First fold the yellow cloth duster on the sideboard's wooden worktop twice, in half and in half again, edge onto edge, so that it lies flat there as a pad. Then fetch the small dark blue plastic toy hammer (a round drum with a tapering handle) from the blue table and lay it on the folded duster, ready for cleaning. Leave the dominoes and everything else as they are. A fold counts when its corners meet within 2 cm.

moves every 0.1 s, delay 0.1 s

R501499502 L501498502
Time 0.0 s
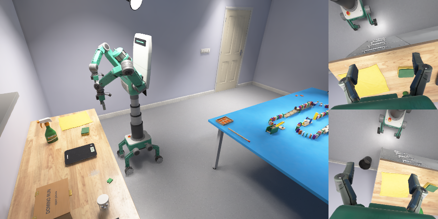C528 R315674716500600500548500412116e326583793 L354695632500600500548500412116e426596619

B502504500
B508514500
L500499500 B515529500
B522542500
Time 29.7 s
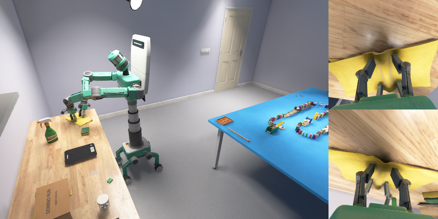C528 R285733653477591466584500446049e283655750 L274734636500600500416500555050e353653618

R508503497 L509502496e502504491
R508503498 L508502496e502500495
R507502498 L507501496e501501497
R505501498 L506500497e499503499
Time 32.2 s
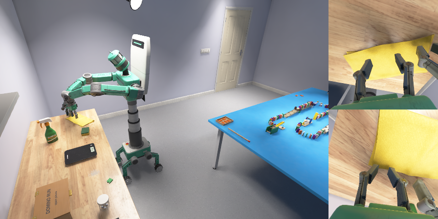C528 R257726647491599486584500445026e287656734 L280720631500600500416500554057e358639608

hold
hold
R500504497
R499510495499499500500
R499514495
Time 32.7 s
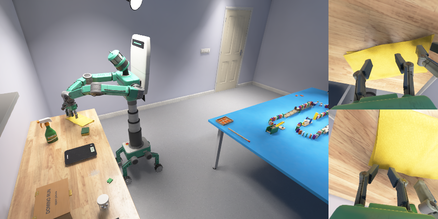C528 R256727646491599486584500445026e287657734 L280720631500600500416500554057e358639608

R500513498
R501510499
R502507501
R502503500
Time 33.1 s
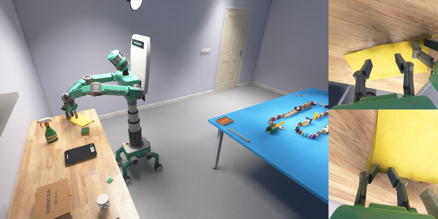C528 R256733645491599485584499446026e288660732 L280720631500600500416500555057e358639608

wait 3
R501500500
R502501500500500500495
hold
R503500501500500500490
R503500501e501506498
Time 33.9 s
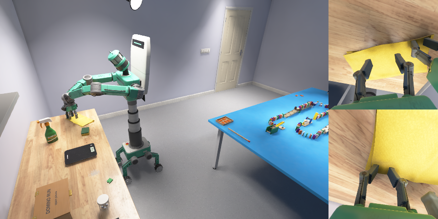C528 R256733645491599485584500446026e288661732 L280720631500600500416500554057e358639608

R504500501500500500490e500506498
Re501506498 Le499507501
R503500501
hold
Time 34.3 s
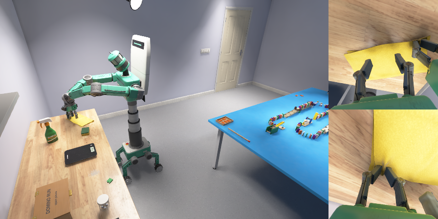C528 R257734645491598485584500446011e288661733 L280721631500600500416500555057e359640608

hold
R503500500500500500495
R503500500500500500495
R502500501
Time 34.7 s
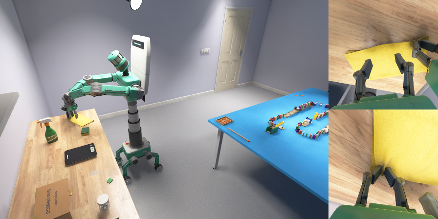C528 R257734645491598485584500446007e288661733 L280720631500600500416500554057e359640608

hold
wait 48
R502496500
R502492501
R501488501
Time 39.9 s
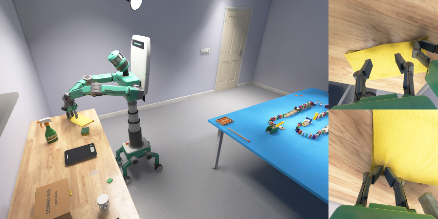C528 R257733645491598485584500446007e288661733 L280720631500600500416500554057e359640608

R501485501
R501485501
R500487501
R500492501
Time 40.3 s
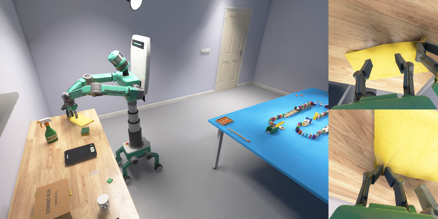C528 R257729646491598485584500446007e288658734 L280720631500600500416500555057e359640608

hold
R502498500
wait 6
R502501500
R502504500
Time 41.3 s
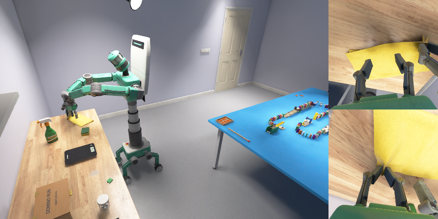C528 R257727646491598485584499446007e288657734 L280720631500600500416500554057e359640608

R502508500
R502509500
R502509500
R502508500e501511495
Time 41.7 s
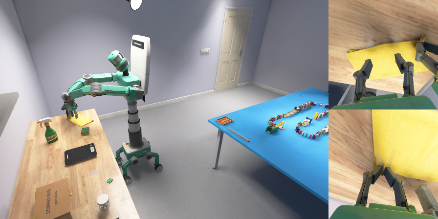C528 R257730646491598485584499446007e288659733 L280720631500600500416500554057e359640608

R502506500e502510497
R502503501e501509496
Re501506496
hold
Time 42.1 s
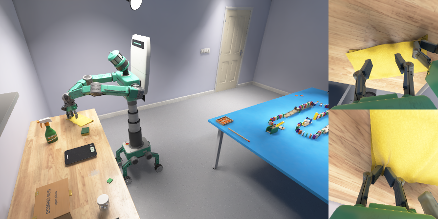C528 R257733645491598485584499446007e288661733 L280720631500600500416500554057e359639608

R501499500
hold
R501499501500500500506
R500499502
R498500502500500500514
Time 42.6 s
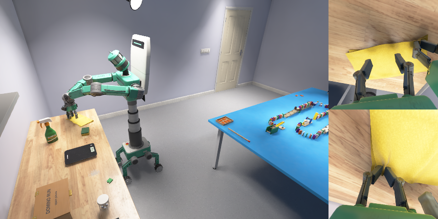C528 R257733646491599485584499446007e288661733 L280720631500600500416500554057e359639608

R497500503
R496499503500500500511
R495499504
R495499504
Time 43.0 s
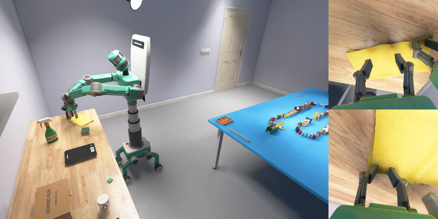C528 R255733647491599485584499446027e288662733 L280720631500600500416500554057e359639608

R497499504
R499495503
R502485503
R505475504500500501511 L500498501
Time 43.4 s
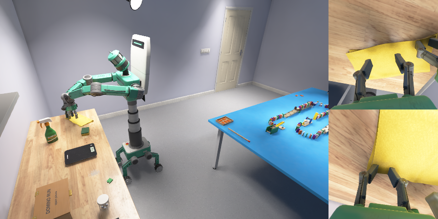C528 R254732648491599485584499446028e287661734 L280721631500600500416500554057e359639608

R514472509497500503500 L500498502
R523477514495500504522e491486531 L500498502
R528485520493501505500 L499498502
R531490520492501505529 L498498502
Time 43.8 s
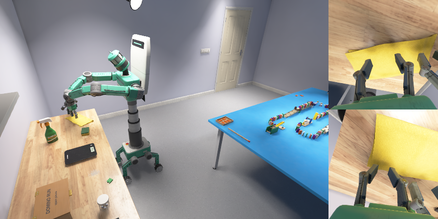C528 R260723652487597481584500446029e285654743 L280720631500600500416500554057e358640609

R535493515493500504500 L497499503
R537494508493500504500e498493517 L496499504
R538495498494500503500e500497504 L493499505500500501500
R536498492496500503500e501500494 L490500506
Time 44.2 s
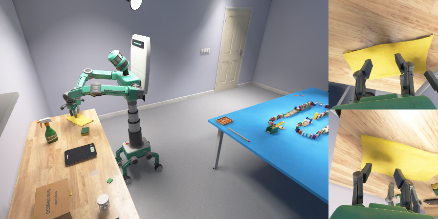C528 R273721657480593470584500445057e282649755 L277721633500600500416500555057e357641611

R532498488497500502500e501502490 L491500506
R525498490498500502500 L493500505
R515499494
hold
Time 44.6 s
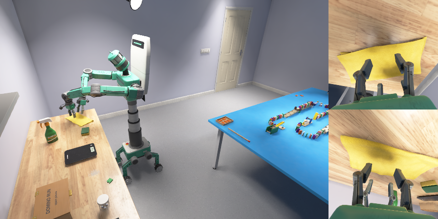C528 R284721654477591467583501445057e283648753 L273721635500600500416500555057e355645616

hold
R501498500 L502498500
R501499500499500500500 L502499500500501500500
R502505500499501500500 L502504500500502500500
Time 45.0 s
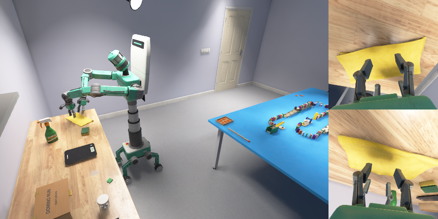C528 R285721653477591467584501445057e283648752 L273721635500600500416500555057e354645617

R504512500500502500500 L503512500500503500500
R505518499500503499500 L503518500500503500500
R504520499 L503520500500503500500
R503519499499501500500 L503518500
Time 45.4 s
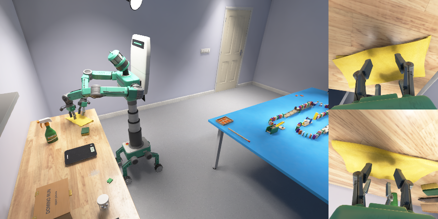C528 R286726653477591467582499443057e283650751 L273727635500600500418500558057e354648617

R502516500 L503515500
R502511500e500512496 L502511499
R502507500e500510497 L502508499
R502503500
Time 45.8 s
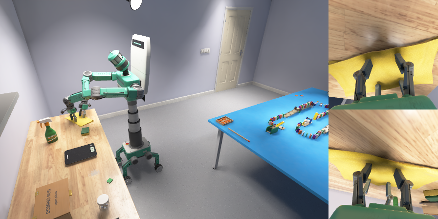C528 R286733653477591466582499442057e283654750 L273733636500600500419500559057e353652618

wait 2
L502500499
hold
R501502500 L502501499
R501504500 L502503499
hold
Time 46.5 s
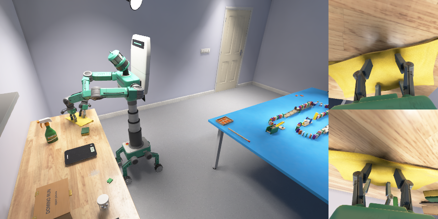C528 R286733653477591466582499442057e283655750 L273734636500600500419500559057e353653618

hold
hold
R501503500501501500492 L502502499500500500490
R501503499 L502502499500500500490
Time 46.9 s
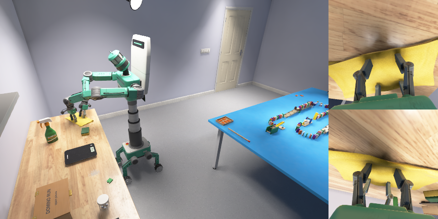C528 R286733653476591466582499442057e283655750 L273734636500600500419500559057e353653618

R501503499500500499490 L501502498500500500490
R501503499500500499500
R500504499500500499490 L501502498
R500504498501500500490 L501503498500500500490
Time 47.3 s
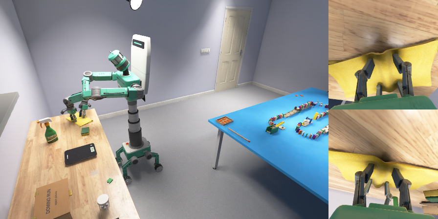C528 R286733653476591466581499442043e283655749 L273734635500600500419500559047e353654618

R500504499501500500490 L501503498501500500490
R500504498 L501503497500500500490
R499504498500500499490 L500503497500500500500
L500503497
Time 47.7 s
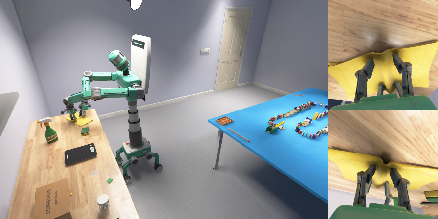C528 R286733652476591466581500442037e283655748 L273734635500600500419500559042e353654618

R500504499500500500490 L501503498500500500490
R500504499500500500490 L501503497500500500490
R500504499500500500490 L501503498500500500490
R500504499501500499491 L501503498500500500490
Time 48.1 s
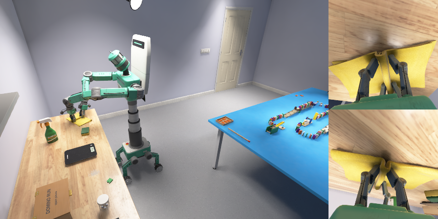C528 R285733652476591466581500442017e283655748 L273734634499600500419500559027e353654618

R500504499501500499492 L501503498500500500490
R501503500501500500495
R501503500500500500495 L502503499500500500491
R501503500500500500495 L502502499500500500491
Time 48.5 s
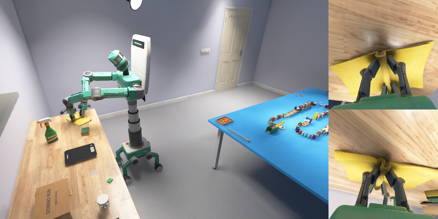C528 R285733652476591466582500442009e283655748 L272734634499600500419499559014e353655618

R501503500500500499495 L502502499500500500494
L502502499500500500494
L502503499500500500495
L502503499500500500495
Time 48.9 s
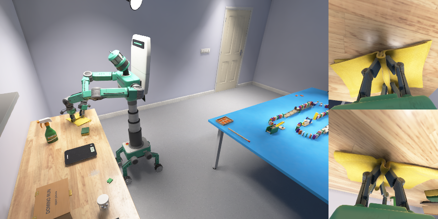C528 R285733652477591466582499442009e283655748 L272734634499600500419499559009e353654618

L502502499500500500495
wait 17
R502503501501500500510 L502503499500500500510
R502503501501500500519 L503503499500500500519
R503504501 L504502499
R503504501500500500528 L504502500501500499528
R504503501 L504503500
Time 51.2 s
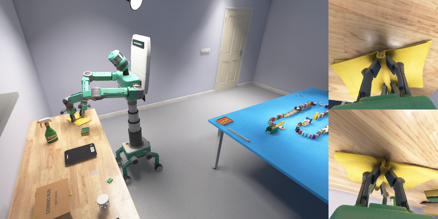C528 R285733652476591466582499442009e283655748 L273734634499600500419500558009e353654618

R503504502501501500526 L504503500500500500528
L504503500
R502503501501500499510 L504502500500500500509
R503503502
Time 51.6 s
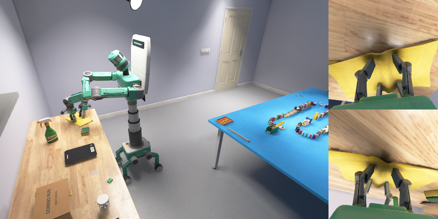C528 R286733652476591466581500442046e283655748 L273734634499600500419500558046e353653617

R503503502 L503502501
L503501501
R503501502 L504500501
R503496502 L503495501
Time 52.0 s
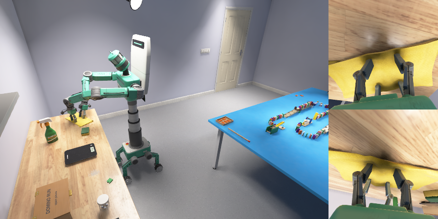C528 R286733652476591466582499442056e283655748 L274734635499600500419499558055e353653617

R502492502e500499501 L503491501
R501492502e499502504 L501491503
R500495503e499502504 L500495504
R500501503 L500501504
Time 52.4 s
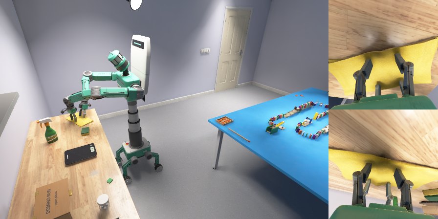C528 R287732653477591467581499442058e283654749 L274732635500600500419500558057e354651617

R501507502 L502507502
R502507500 L502507500
R502505499500500500490 L502505499500500500492
R501504499500500500490
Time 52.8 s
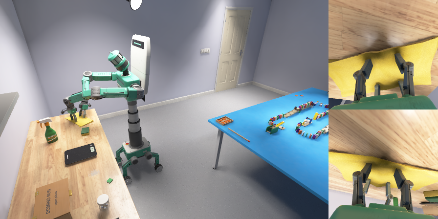C528 R286733654477591466581499442058e283655750 L273734636500600500419500558057e353653618

R500503499500500500490 L501502499500500500490
R500503499 L500502498500500500490
R499503499500500500490 L500503498500500500490
R499504499500500500490 L500503498500500500490
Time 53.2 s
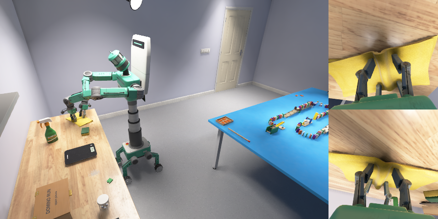C528 R286733653476591466582499442048e283655750 L273734636500600500419500558042e353653619

R499504499501500500490 L500503498500500500490
R499504499501500500490
R499504499501500499490 L500503498500500500490
R499504499500500499490 L500503498500500500490
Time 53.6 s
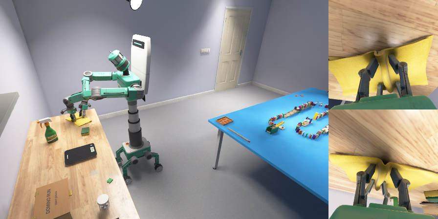C528 R286733653476591466582500442038e283655749 L273734636500600500419500558027e353654619

R499504499500500500490 L500503499500500500493
R499504499500500500490
R500504499501500500490 L501502499
R500504500501500500490 L501502498501500500494
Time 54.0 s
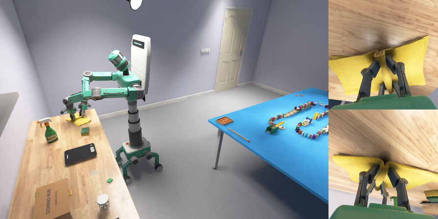C528 R285733653476591466582499442027e283655749 L272734636500600500419500558012e352655620

R501503500500500500491 L501503499501500500494
R500503500500501500491 L502503499500500500495
R501504500501500499494 L502503499500500500495
R501504500501500499495 L502503499500500500495
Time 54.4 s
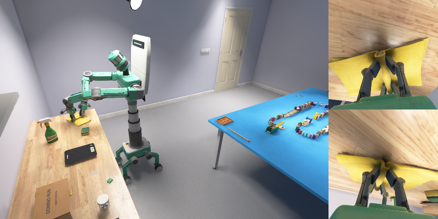C528 R285733653476591466581499442010e283655749 L272734636500600500419500558009e352655620

R501503500500500500495
R501503501500500500495
R501504500501500500495
hold
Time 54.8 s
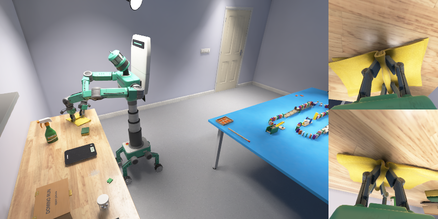C528 R285733653476591466582499442009e283655749 L272734636500600500419500559009e352655620

hold
hold
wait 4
R499491502 L500490500
R498478503e499491508 L499477501
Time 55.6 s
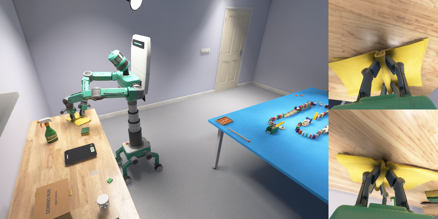C528 R285733653476591466582500442009e283655749 L272734636500600500419500559009e352655620

R497465503e500485508 L497464502
R498458504e500483510 L498457503
R498455504 L498455503
R497455503 L497454503
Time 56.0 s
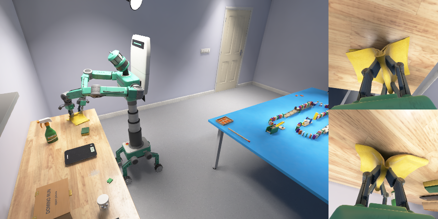C528 R283720654477591466581500442009e283649752 L270720637500600500419500559009e353649621

R497457503 L498455502
R498458502e503483506 L499457501
R505470497 L506469496
R514486491 L514486490e506490481
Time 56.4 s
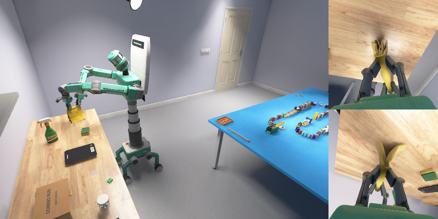C528 R281703655477591466582499442009e284640756 L269703638500600500419500559009e353642625

R522505483500500500500 L523504482500500500500
R527518479499500499500 L528517478500500499500
R531524477498500498500e502516474 L531523476499500498500
R531522478498500498500e502517476 L532523477499500498500
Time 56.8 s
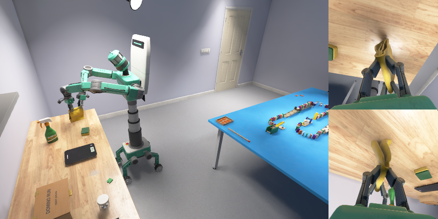C528 R290706649477591466581498442009e285639749 L277706631501600499419501559009e358635613

R531521479498500497500e504517473 L532521478498500498500
R531521479497500497500e505516474 L531522478498500497500
R531523479497500496500e505521475 L530523478497500496500
R530524479496500495500 L530524478496500495500
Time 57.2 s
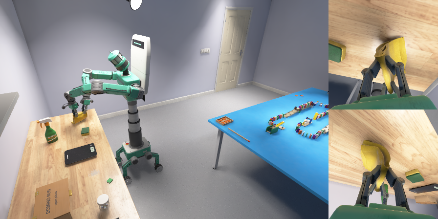C528 R302715640481591463581494442009e287645739 L289716622504600497419505559009e364633602

R529524480495500494500 L529524479496500494500
R527523481495500495500 L527522481496500494500
R522518485496500496500 L522518485496500495500
R516513490497500496500 L516513489497500497500
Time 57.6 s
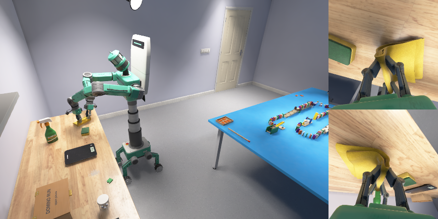C528 R313726631487590459581485443009e289653730 L300726614511599492420514558009e367633596

R509506496 L509506494
hold
L501498501
hold
hold
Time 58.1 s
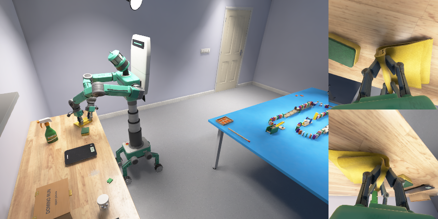C528 R316728629489590457580482443009e291656727 L303729612513599490420516558009e368634594

R499499502 L500499502
R498499503 L498500502
R497500504 L497500503
R497500504 L497500504
Re498507503
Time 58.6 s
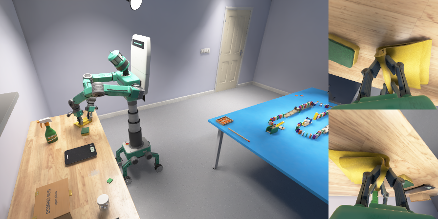C528 R315729629489590457580482443009e290656728 L303729612513599490420516558009e367634595

R500499503 L499500502
R500499502
hold
L501498501
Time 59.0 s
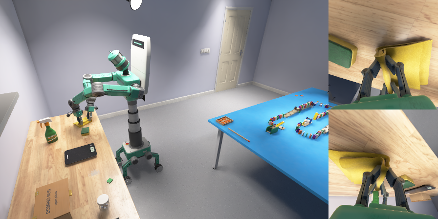C528 R314729630489590457580482443009e290657729 L302729613513599490420516558009e366635595

hold
R501498501499500499500 L501497501499500499500
R501495501496500495500 L501494500496500495500e493508509
R502491501493500491500 L502491500493500491500
R502488501492500489500 L502489500491500488500
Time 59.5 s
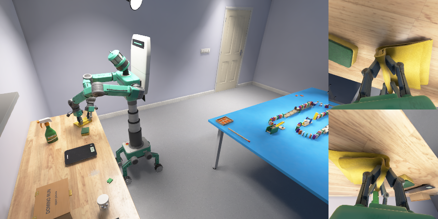C528 R315729630491589455580480443009e289657730 L302729612515598489421519558008e366635596

R502487501491500488500 L502487500490500488500
R503489500490500487500 L503488500490500488500
R503491500490500487500 L503490500490500488500
R504493499491500488500 L504492499490500487500
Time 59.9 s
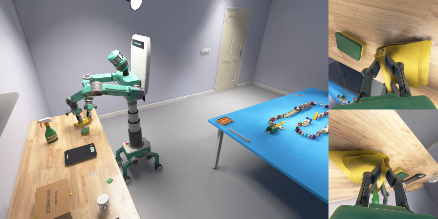C528 R315724629504584445575461446009e286661738 L303725612530593477425538554008e361637605

R505495498491500488500 L505495498491500487500
R507500497491500488500 L507500496491500488500
R508505495491500488500e500530510 L509505495491500488500
R509509495491500489500e501530509 L509508494491500489500
